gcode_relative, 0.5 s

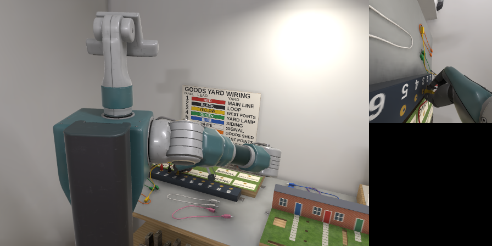R 594 -119 54, 65 33 -69, -36 93 11, 0, tips 14 36 125, 16 57 126, 7 45 63, -10 43 56, -22 41 51. Camera -616 -199 675, 95 4 -30, 5 -100 2

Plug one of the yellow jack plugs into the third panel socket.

G91 G1 X-0.2 Y-0.1 Z-8.4 A0.0 B0.0 C0.0 S0.4
M100 (thumb) 3.2 7.9 -4.3
M100 (index) 1.4 -7.6 -5.0
